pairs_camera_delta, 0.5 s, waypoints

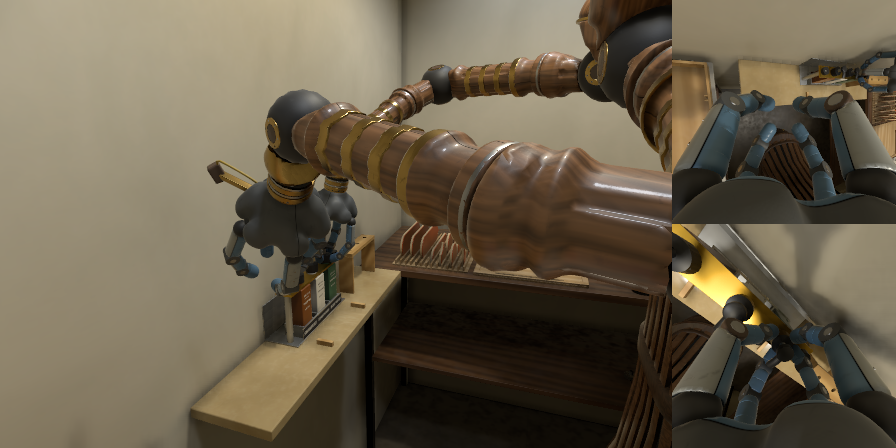R -32 78 1217, -17 92 36, 38 -27 88, 26, tips 0 -24 178, 20 6 176, -1 21 177, -25 5 177. L -100 65 734, -22 62 75, -35 -77 53, 43, tips 0 31 179, 31 0 179, 0 -31 179, -31 0 179. Base. Camera 552, -4 -96 -27

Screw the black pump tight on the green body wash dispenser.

R: position x=+1 y=-14 z=-7 rotation rx=+0.9 ry=+0.3 rz=+4.0 grip=+6 thumb thumb_x=+0 thumb_y=-3 thumb_z=+0 index index_x=+4 index_y=+0 index_z=+0 middle middle_x=+0 middle_y=+4 middle_z=+0 ring ring_x=-4 ring_y=+0 ring_z=+0 | L: position x=+0 y=+1 z=+0 grip=+1 thumb thumb_x=+0 thumb_y=+0 thumb_z=+0 index index_x=+0 index_y=+0 index_z=+0 middle middle_x=+0 middle_y=+0 middle_z=+0 ring ring_x=+0 ring_y=+0 ring_z=+0 | base forward=+0 left=+0 turn_left=+0.0
